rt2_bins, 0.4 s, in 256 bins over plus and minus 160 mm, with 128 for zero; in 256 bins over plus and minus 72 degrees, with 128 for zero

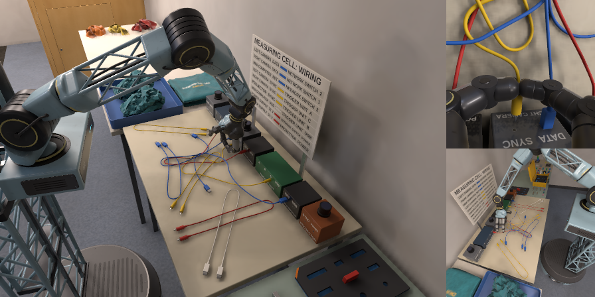R 696 250 36, -16 23 -96, -27 92 27, 0, tips 0 -13 158, 30 95 176, 0 7 160, -30 95 176. Base. Camera 413 -843 909, 19 76 -62, 97 -23 1

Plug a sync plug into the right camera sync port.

0 133 129 130 128 127 127 255 128 128 128 128 128 128 128 128 128 128 128 128 128 128 128
